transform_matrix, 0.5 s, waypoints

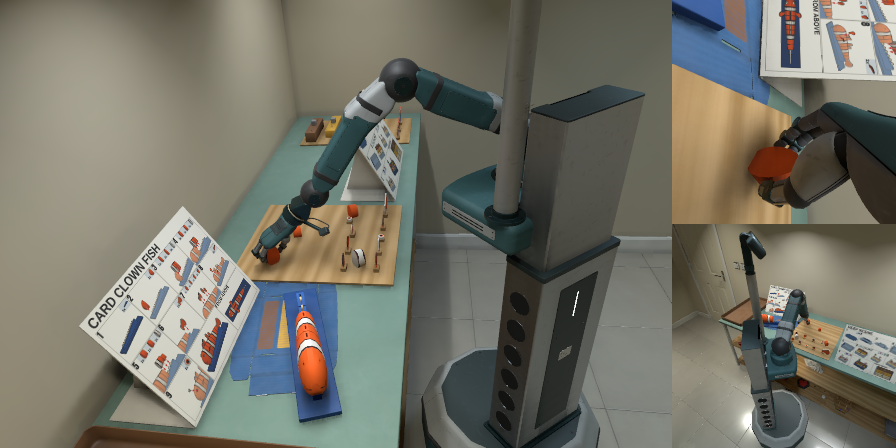R 394 587 863, 51 5 -86, -9 100 0, 38, tips 15 20 125, 24 73 126, 6 73 125. Base. Camera -724 915 1637, 77 -37 -52, -48 -87 -9
matrix: -0.857 -0.093 0.506 0.394 -0.079 0.996 0.049 0.587 -0.509 0.002 -0.861 0.863; gripper: 0.038; thumb: 0.015 0.020 0.125; index: 0.024 0.073 0.126; middle: 0.006 0.073 0.125
base: 0.000 0.000 0.000

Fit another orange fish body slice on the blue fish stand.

matrix: -0.860 -0.089 0.502 0.395 -0.074 0.996 0.049 0.587 -0.505 0.005 -0.863 0.864; gripper: 0.019; thumb: 0.016 0.035 0.122; index: 0.023 0.066 0.124; middle: 0.006 0.066 0.123
